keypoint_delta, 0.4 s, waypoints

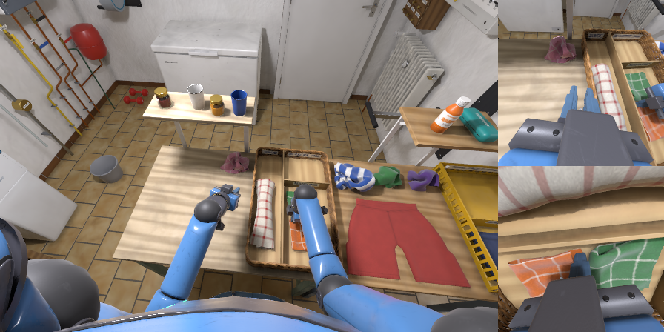R 197 895 360, 0 100 0, 1 0 100, 0. L -58 729 409, 26 67 69, 93 0 -36, 17. Base. Head 6 54. Camera 917, 0 81 58, 100 0 0

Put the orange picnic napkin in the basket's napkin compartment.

R506484498500500495500500504 L500500500 B500500500
